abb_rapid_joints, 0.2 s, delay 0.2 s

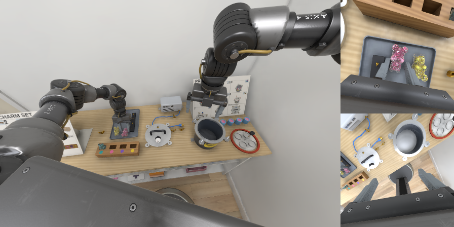R joints 115 6 -98 104 -79 23 -171, 456 -34 1134, 0 0 -100, 0 -100 0, 110. L joints 75 42 -112 63 -71 17 -50, 463 436 799, -33 -11 -94, -31 95 0, 40. Torso joints 800. Base. Camera 124 19 1491, 62 16 -77, 25 -97 0
T_ROB_R: MoveAbsJ [115.2,6.2,-97.6,104.5,-78.9,23.0,-171.2], vmax, fine, tool0;
T_ROB_R: g_MoveTo 110.0;
T_ROB_L: MoveAbsJ [75.1,41.8,-112.4,63.5,-71.5,17.2,-49.7], vmax, fine, tool0;
T_ROB_L: g_MoveTo 39.7;
Set_torso [799.9];
Set_base [0.0,0.0,0.0];

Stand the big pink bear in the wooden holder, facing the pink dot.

T_ROB_L: g_MoveTo 0.0;
Set_base [-0.1,0.0,0.0];
